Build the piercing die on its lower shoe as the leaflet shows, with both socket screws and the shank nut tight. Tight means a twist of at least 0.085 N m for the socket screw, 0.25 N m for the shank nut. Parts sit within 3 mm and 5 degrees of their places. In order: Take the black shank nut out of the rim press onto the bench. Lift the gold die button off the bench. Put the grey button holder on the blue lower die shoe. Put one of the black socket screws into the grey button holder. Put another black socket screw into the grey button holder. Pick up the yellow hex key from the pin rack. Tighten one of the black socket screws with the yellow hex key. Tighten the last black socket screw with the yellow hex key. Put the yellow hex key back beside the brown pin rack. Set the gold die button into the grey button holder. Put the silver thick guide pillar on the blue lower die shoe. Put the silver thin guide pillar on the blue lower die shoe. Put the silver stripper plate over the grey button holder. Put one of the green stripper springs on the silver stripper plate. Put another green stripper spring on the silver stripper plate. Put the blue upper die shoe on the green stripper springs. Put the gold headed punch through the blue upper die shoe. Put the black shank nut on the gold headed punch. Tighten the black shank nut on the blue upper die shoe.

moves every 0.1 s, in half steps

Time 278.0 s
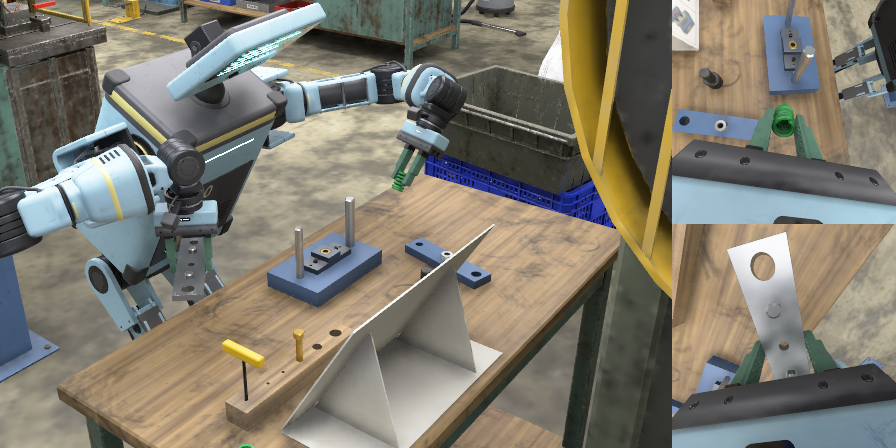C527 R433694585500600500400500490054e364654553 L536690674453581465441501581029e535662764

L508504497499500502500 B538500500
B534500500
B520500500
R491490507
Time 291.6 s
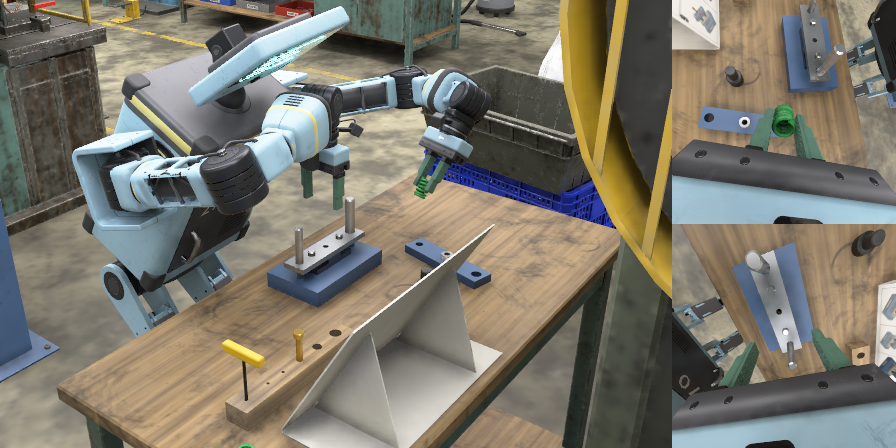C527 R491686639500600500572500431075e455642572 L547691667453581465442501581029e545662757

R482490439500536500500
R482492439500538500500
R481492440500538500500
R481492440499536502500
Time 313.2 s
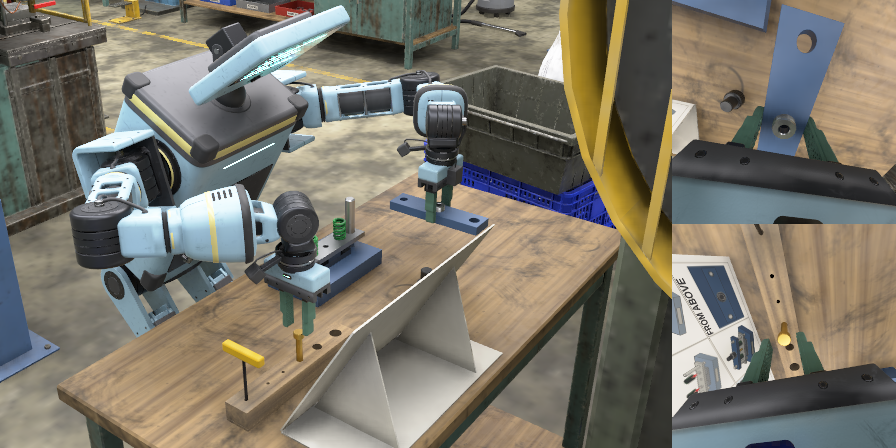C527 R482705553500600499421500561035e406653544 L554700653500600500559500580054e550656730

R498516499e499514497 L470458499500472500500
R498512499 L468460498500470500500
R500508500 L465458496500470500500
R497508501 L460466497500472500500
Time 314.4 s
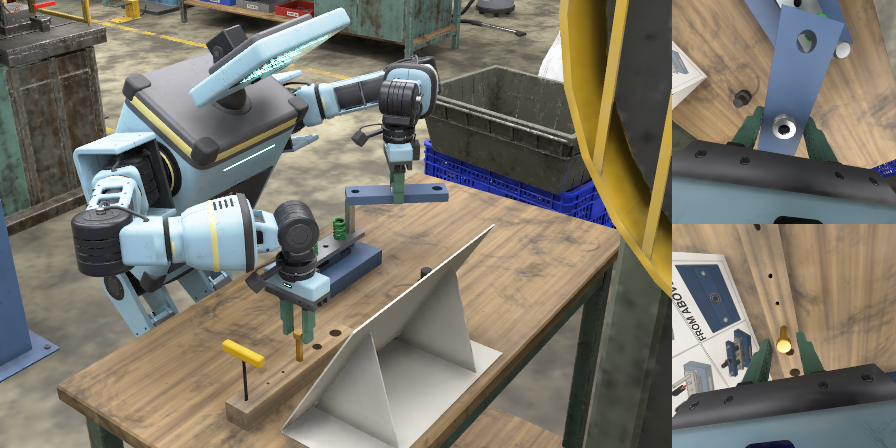C527 R482710553499600500421500561035e406656543 L530687650500600500491500600054e547645725

R500498500 L459482494500470500500
L459484494499470502500e494482489
L459486494499472502500
L458484496500472500500
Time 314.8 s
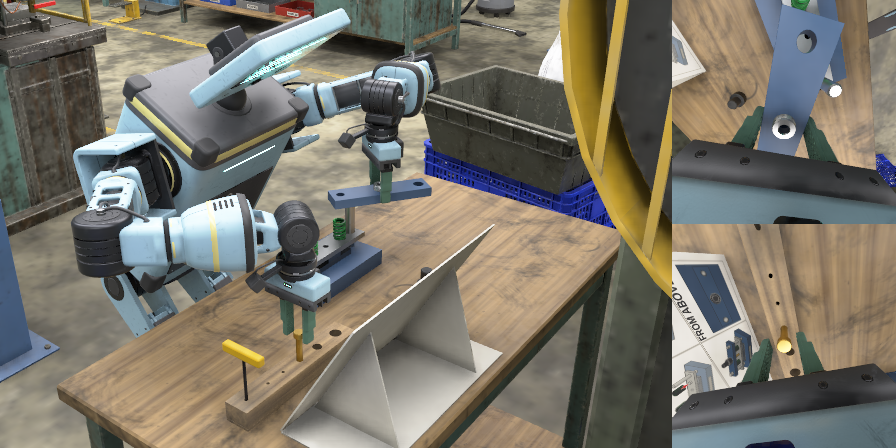C527 R482710553499600500421500561035e406656543 L521686649500600500468500595054e546642722

L457484495500470500500
L457486493500470500500e492478484
L454488492500472500500
L447488491500472500500
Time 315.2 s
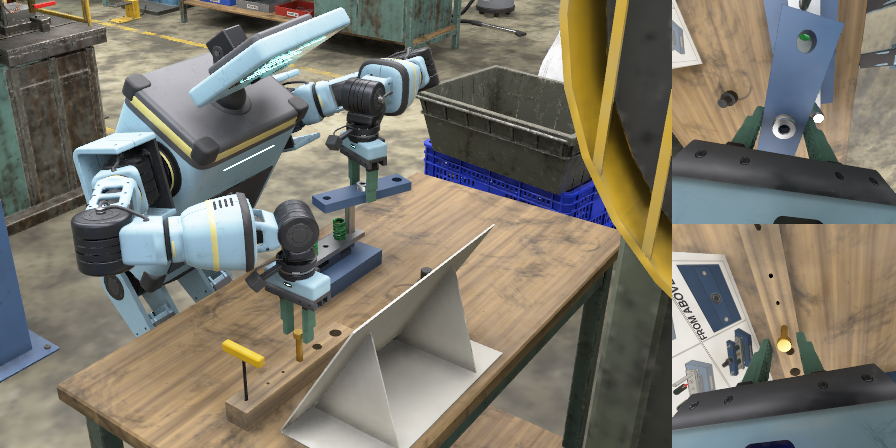C527 R482709553500600500421500561035e406655543 L512685648500600500446500584054e544638717

L443490492500472500500e487476473
L443490492500472500500
L441492491499470502500e482474469
L445496491499472502500
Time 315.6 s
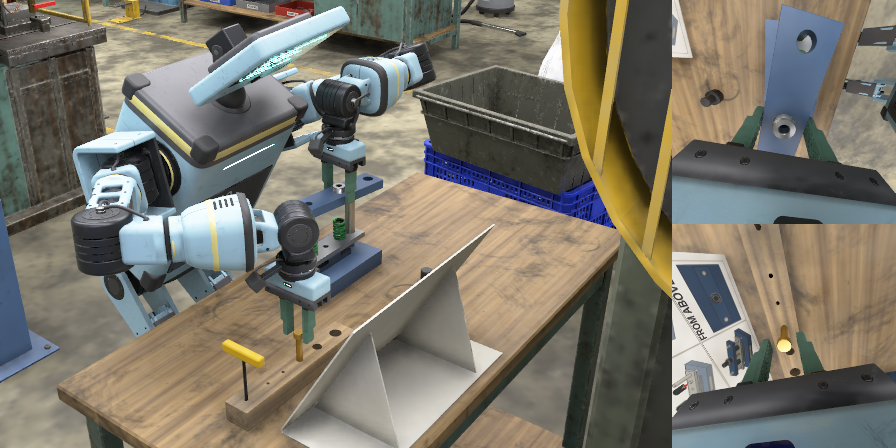C527 R482710553500600500421500561035e406655543 L499686646500600500428500570054e541634710

L460502492500480500500
L474508496500488500500
L488508497500494500500e497500492
L497506501
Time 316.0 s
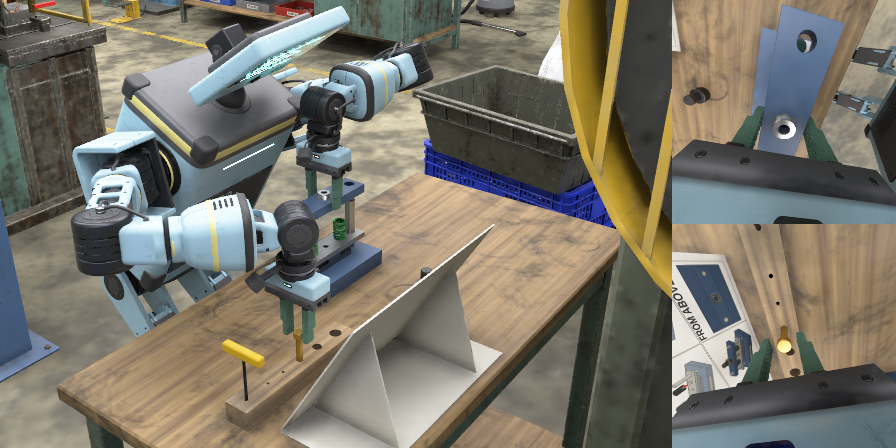C527 R482710553500600500421500561035e406655543 L493689644500600500421500561054e540633706

L499500502
hold
hold
hold
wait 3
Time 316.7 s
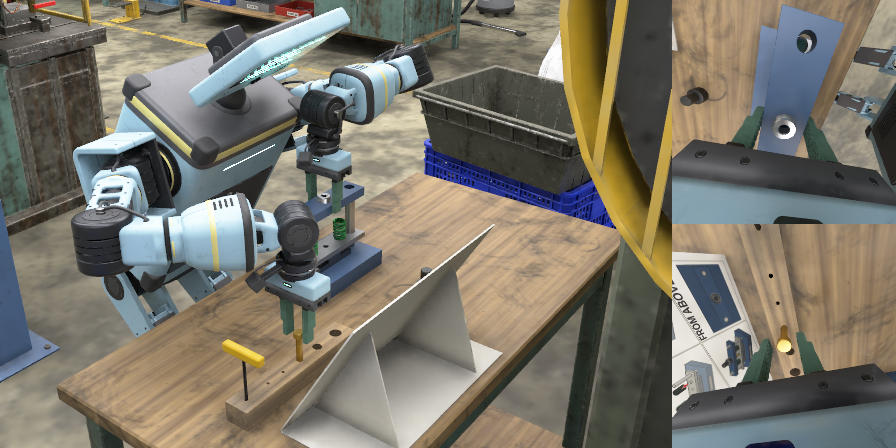C527 R482710553500600500421500561035e406655543 L493691645500600500421500561054e540634706

R500500500501500498491 L501490498
R500500500501500498485 L501492498
R497500501500500500500 L500494500e499496502
R497498501500500500493 L498494499
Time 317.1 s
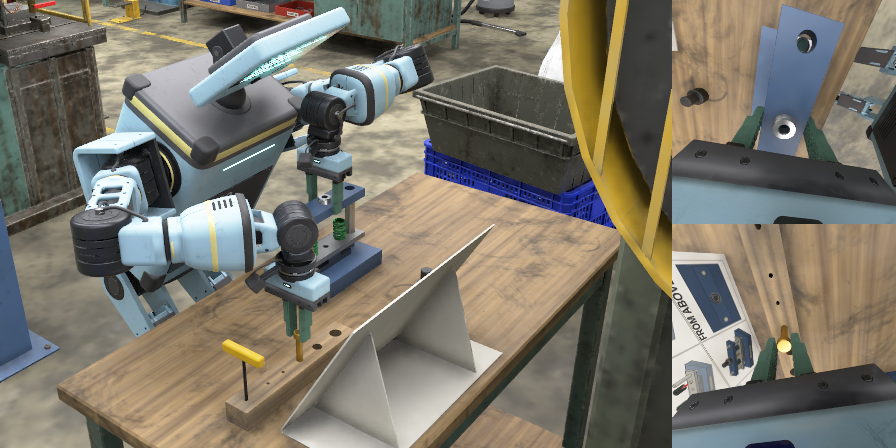C527 R482710553500600500421500561020e406656543 L493691644500600500421500561054e540634706

L500494500
R500498500500500500490 L499494502
R500500500500500500490 L499494502
R499500502500500500491 L498494499
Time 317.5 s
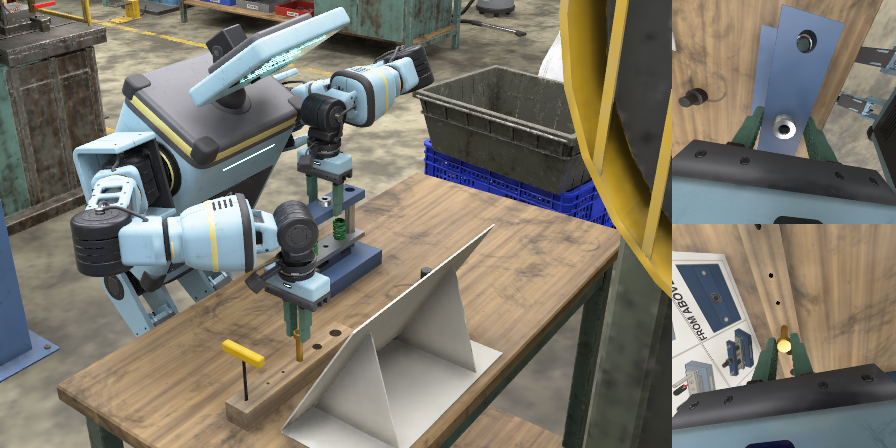C527 R482710553500600500421500561019e406656543 L493692644500600500421500561054e540634705

L498496499
L498496499
L499494502
L500494500
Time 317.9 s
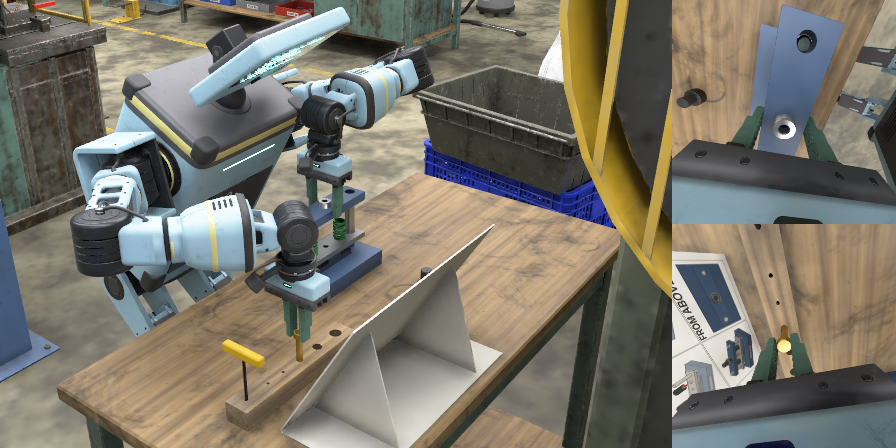C527 R482710553500600500421500561019e406656543 L493694644500600500421500561054e540635705

L498494499497500501500
L498494499
hold
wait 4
L499492502
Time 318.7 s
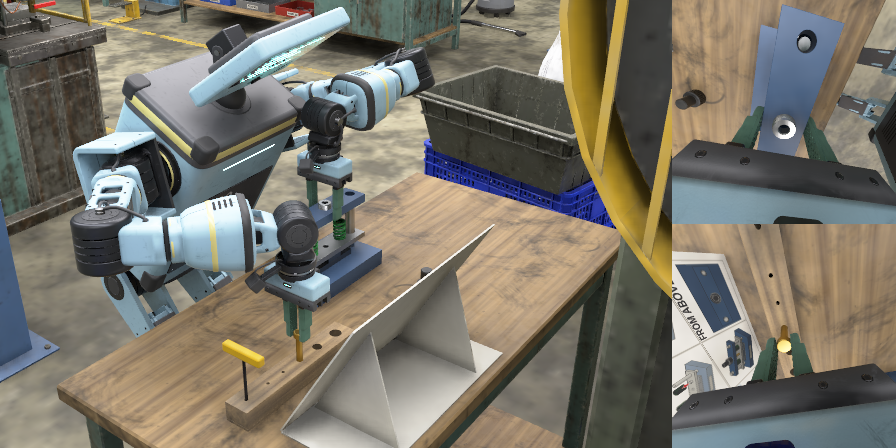C527 R482710553500600500421500561019e406656543 L493695644500600500421500561054e541636705

L500494500e497494501
L498496499
L498496499
L500498500
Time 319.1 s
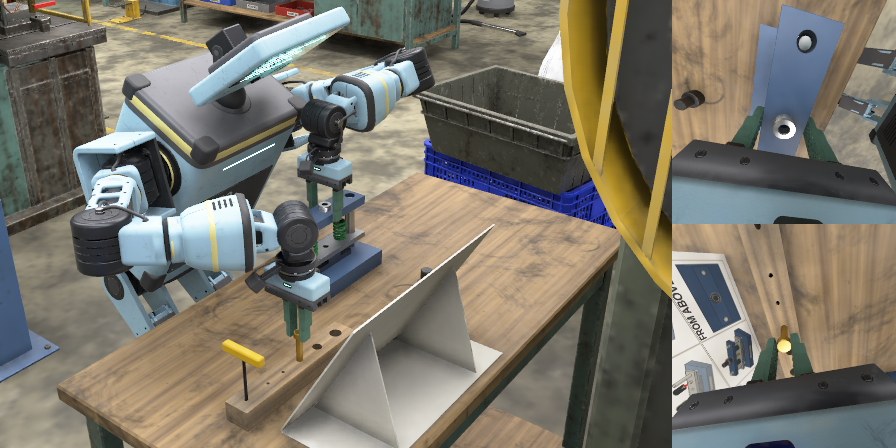C527 R482710553500600500421500561019e406655543 L493696644500600500421500561054e541636705

L500500500
L498500499
L498500499
L498500499
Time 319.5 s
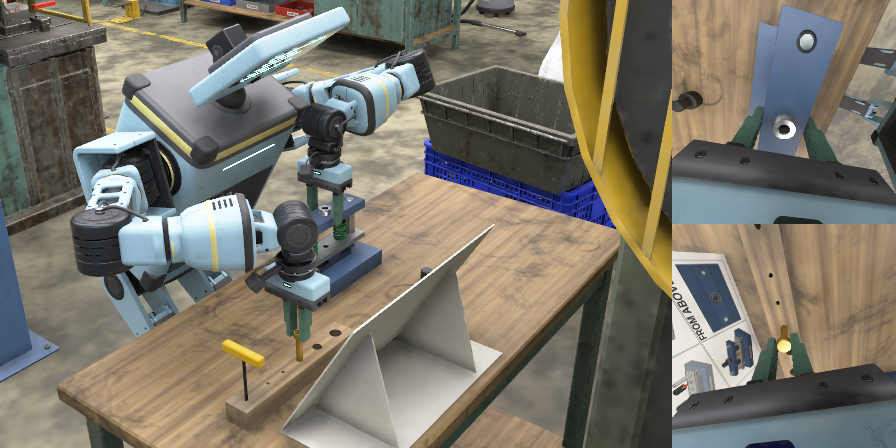C527 R482710553500600500421500561019e406655543 L493698644500600500421500561054e541637705

L498502499
L498500499
L498498499
L498498499
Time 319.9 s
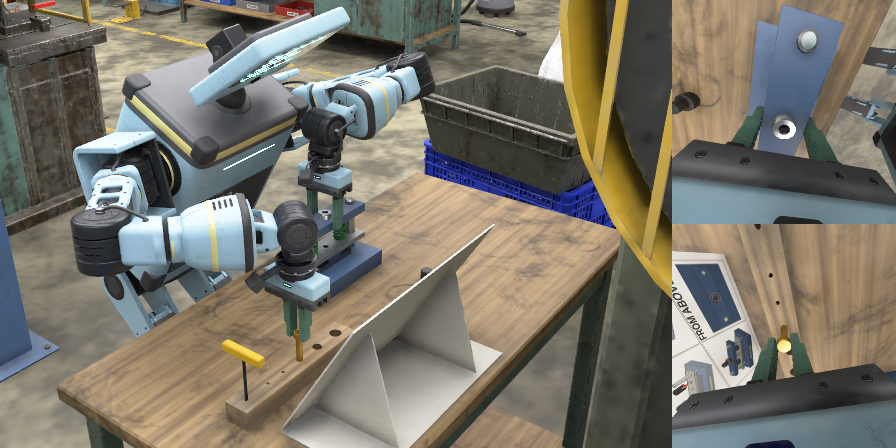C527 R482710553500600500421500561019e406655543 L493700644500600500421500561054e541638704

L498498499
L498494499
L498492499
L498492499
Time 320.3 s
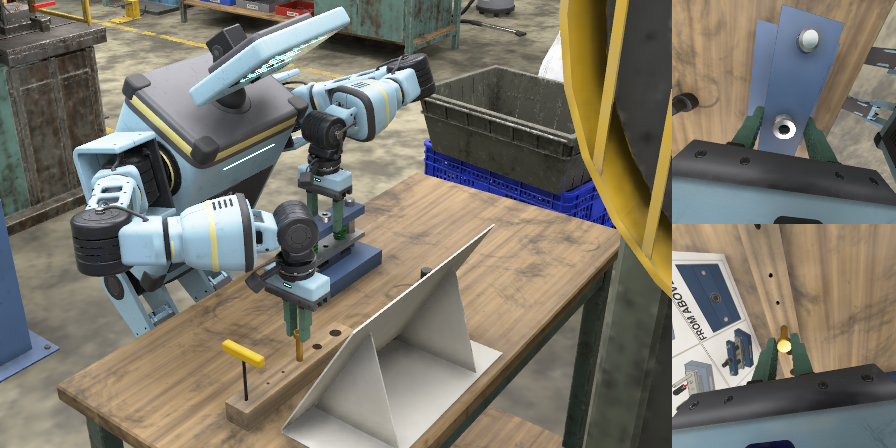C527 R482710553500600500421500561019e406655543 L493702644500600500421500561054e541639704

L498492499
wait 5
L500492500
L500494500
L498496499
hold
L498498499
L498500499e498498499
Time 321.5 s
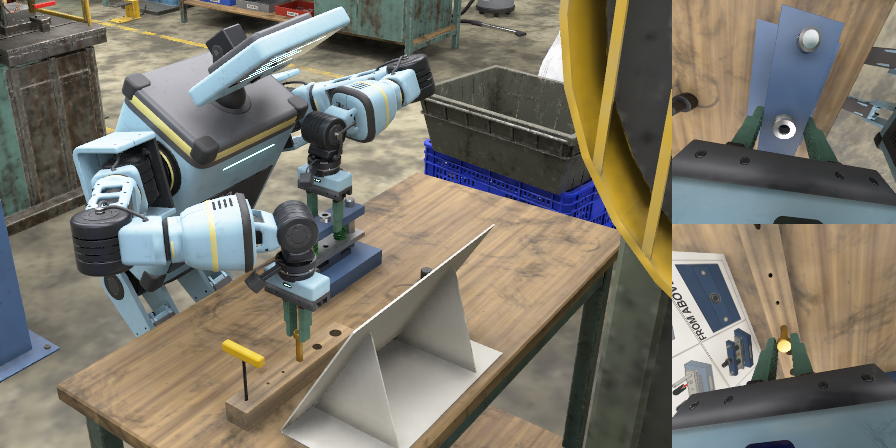C527 R482710553500600500421500561019e406655543 L493702644500600500421500561054e541639704

hold
hold
hold
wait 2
L498508499500500500515
